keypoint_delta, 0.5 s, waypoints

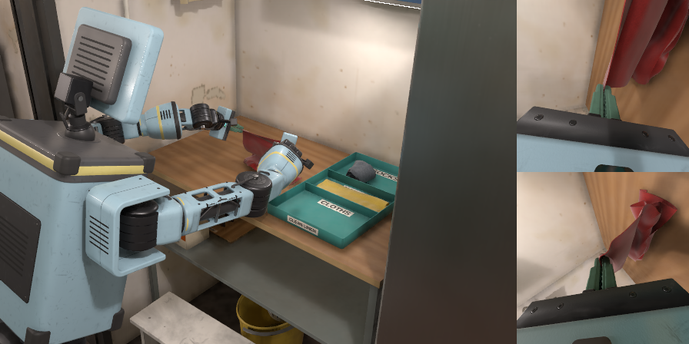R 90 825 1720, 1 34 94, -29 90 -33, 2. L -70 822 1870, 60 50 63, -33 87 -37, 2. Base. Camera 969, 0 47 88, 100 0 0

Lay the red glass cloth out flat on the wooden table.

R500499500500505498502497501 L501499501494514495504488507
